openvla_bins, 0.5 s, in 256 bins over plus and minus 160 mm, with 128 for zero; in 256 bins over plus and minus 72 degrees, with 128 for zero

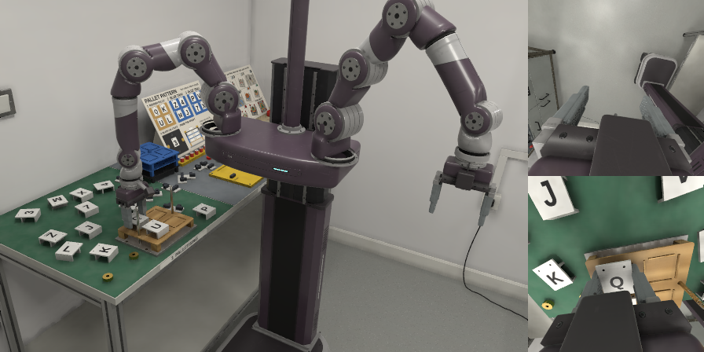R -412 140 1434, -4 90 43, 48 -36 80, 52. L 438 82 1016, -4 90 43, -88 -24 42, 94. Base. Camera 817, 4 -90 -43

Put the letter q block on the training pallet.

128 130 129 128 128 128 114 128 128 128 128 128 128 255 128 128 128
